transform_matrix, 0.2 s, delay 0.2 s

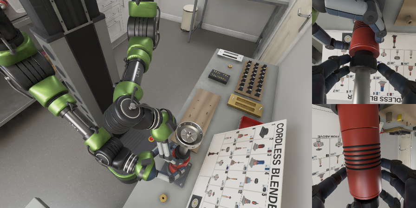R 471 -80 899, 59 80 -14, -80 60 0, 53, tips 0 -36 145, 12 35 147, -12 35 146. L 471 -75 959, 64 6 -76, -9 100 0, 47, tips 0 32 145, 12 -32 147, -12 -31 147. Base. Camera 521 -265 1434, -38 47 -79, 78 63 0
right matrix: -0.079 -0.803 0.590 0.471 -0.113 0.596 0.795 -0.080 -0.990 -0.003 -0.138 0.899; gripper: 0.053; thumb: 0.000 -0.036 0.145; index: 0.012 0.035 0.147; middle: -0.012 0.035 0.146
left matrix: -0.762 -0.085 0.642 0.471 -0.063 0.996 0.057 -0.075 -0.645 0.003 -0.765 0.959; gripper: 0.047; thumb: 0.000 0.032 0.145; index: 0.012 -0.032 0.147; middle: -0.012 -0.031 0.147
base: 0.000 0.000 0.000

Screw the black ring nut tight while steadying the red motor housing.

right matrix: -0.071 -0.851 0.520 0.472 -0.118 0.525 0.843 -0.081 -0.990 -0.001 -0.138 0.899; gripper: 0.038; thumb: 0.000 -0.019 0.141; index: 0.012 0.021 0.144; middle: -0.012 0.021 0.143
left matrix: -0.763 0.080 0.641 0.471 0.064 0.997 -0.048 -0.074 -0.643 0.004 -0.766 0.958; gripper: 0.028; thumb: 0.000 0.024 0.144; index: 0.012 -0.024 0.145; middle: -0.012 -0.025 0.145
